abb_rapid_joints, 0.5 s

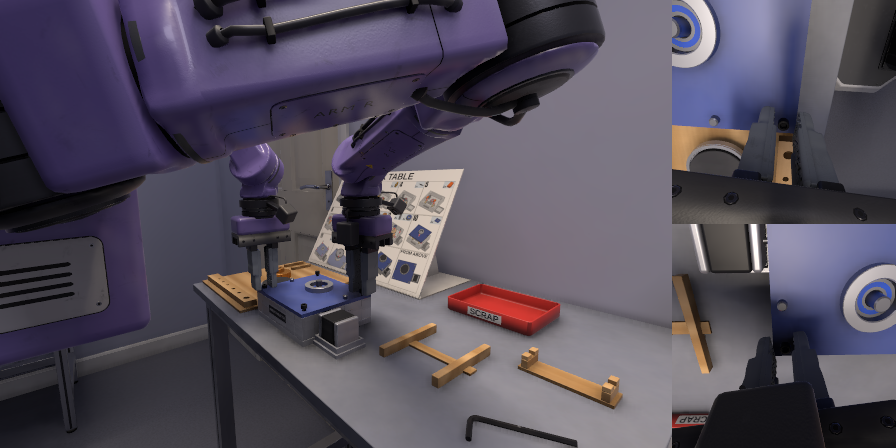R joints 106 33 71 106 -53 -92 -92, 460 -84 68, 0 0 -100, -16 99 0, 18. L joints 158 -5 35 127 -7 -37 141, 344 57 67, 0 0 -100, -99 12 0, 19. Torso joints 672. Base. Camera 86 -498 253, 61 78 -14, 79 -61 -2
T_ROB_R: MoveAbsJ [105.8,32.9,71.0,106.3,-52.8,-91.6,-91.6], vmax, fine, tool0;
T_ROB_R: g_MoveTo 18.4;
T_ROB_L: MoveAbsJ [157.6,-5.2,34.9,127.4,-6.6,-37.3,140.9], vmax, fine, tool0;
T_ROB_L: g_MoveTo 18.8;
Set_torso [671.8];
Set_base [0.0,0.0,0.0];

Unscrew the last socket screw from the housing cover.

T_ROB_R: MoveAbsJ [118.0,27.9,57.7,106.4,-47.5,-79.1,-23.3], vmax, fine, tool0;
T_ROB_L: MoveAbsJ [145.8,9.9,42.2,127.2,-33.9,-48.4,91.7], vmax, fine, tool0;
T_ROB_L: g_MoveTo 17.8;
Set_base [0.1,0.0,0.0];
